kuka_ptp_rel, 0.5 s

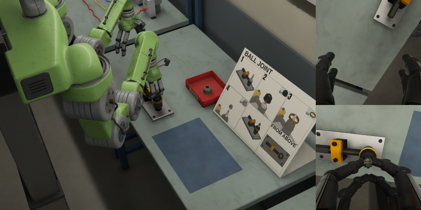R joints -51 16 45 44 131 132 -96, 408 202 111, 0 0 -100, 14 -99 0, 10, tips 18 -13 145, 18 13 146, -18 5 145, -18 -4 146. L joints 38 -3 75 41 61 -149 48, 442 480 181, 0 0 -100, -91 -42 0, 126, tips 18 74 146, 18 -74 146, -18 -74 147, -18 74 147. Torso joints 807. Base. Camera -70 -1061 1260, 27 69 -67, 90 -43 -8

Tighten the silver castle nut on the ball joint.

R: PTP_REL {A1 -0.47, A2 3.09, A3 -4.45, A4 1.61, A5 -0.63, A6 0.86, A7 20.56}
R: GRIP(0.0)
L: PTP_REL {A1 0.01, A2 0.07, A3 -0.06, A4 -0.03, A5 -0.01, A6 0.02, A7 -0.02}
